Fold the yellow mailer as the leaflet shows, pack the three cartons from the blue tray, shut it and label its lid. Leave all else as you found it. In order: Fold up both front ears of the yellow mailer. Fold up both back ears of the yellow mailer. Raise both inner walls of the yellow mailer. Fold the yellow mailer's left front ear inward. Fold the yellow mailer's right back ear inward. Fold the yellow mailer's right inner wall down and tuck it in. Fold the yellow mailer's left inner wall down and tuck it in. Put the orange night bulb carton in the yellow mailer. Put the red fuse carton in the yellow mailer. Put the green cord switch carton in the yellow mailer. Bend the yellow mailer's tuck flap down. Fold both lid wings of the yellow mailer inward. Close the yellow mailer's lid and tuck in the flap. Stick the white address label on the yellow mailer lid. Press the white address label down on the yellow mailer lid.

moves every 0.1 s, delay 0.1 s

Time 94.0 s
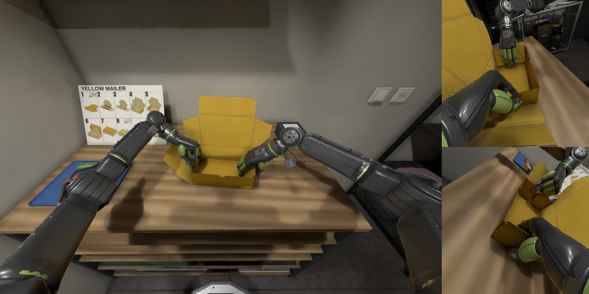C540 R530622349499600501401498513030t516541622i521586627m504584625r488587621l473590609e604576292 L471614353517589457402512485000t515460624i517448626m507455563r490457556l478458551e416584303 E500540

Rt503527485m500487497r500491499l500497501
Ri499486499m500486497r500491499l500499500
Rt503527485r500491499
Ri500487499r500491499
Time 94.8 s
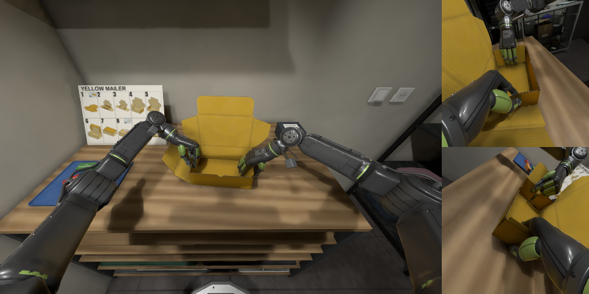C540 R530622349498600500401498513025t516543621i521583627m504582626r488585621l473584610e604576292 L471614353517589457402512485000t515460624i517448626m507455563r490457556l478458551e416584303 E500540

R502498499503501513500
R503497499503501515500t503525487i500488499r500494500
R502496500503502514500t502526486r500499500l499502500
R502497500502502509500t502531483i500489498m501487497r500494500
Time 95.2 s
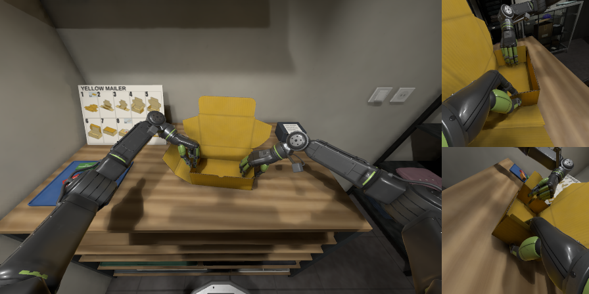C540 R531622349481598502402481511023t517541622i521579627m504579624r488580621l473586610e608581287 L471614353517589457402512485000t515460624i517448626m507455563r490457556l478458551e416584303 E500540

R500497501t503537481i500489497m501486497l500499500
Rt502536481l501496501
Rt502536481m500488497r500498500l501495501
Rt502536480r500499500
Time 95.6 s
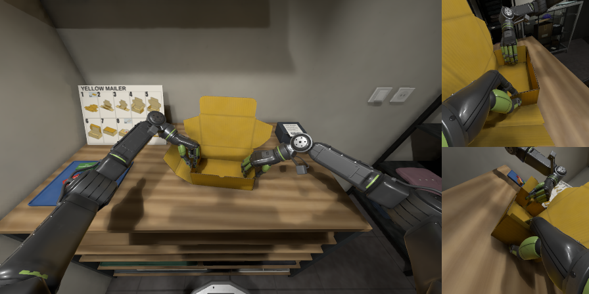C540 R531622349479598503403479510020t517542623i521577626m504577625r488577621l473588609e608581287 L471614353517588457402511485000t515460624i517448626m507455563r490457556l478458551e416584303 E500540

hold
hold
R497498501499503497500t500521490i500495499m500493498r500499500l500499500
R495497501498503491500t500502499i500499500m500499500r500499500l500500501
R493498501498502489500t500497500i500502500m500502500r500502500l500501500e492488512
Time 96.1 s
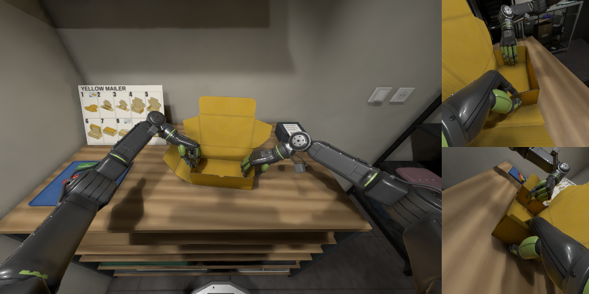C540 R531622349485599502402485511019t516543623i521577625m504577625r487578622l473586610e607580288 L471614353517588457402511485000t515460624i517448626m507455563r490457556l478458551e416584303 E500540

R493498500499501489500t500495500i500504500m500504500r500504500l501502500e491487513
R496499499499501493500i500504500m500504500r500505500l500502499
Ri500503500r500502500l500499500
Rr500497500l500496500
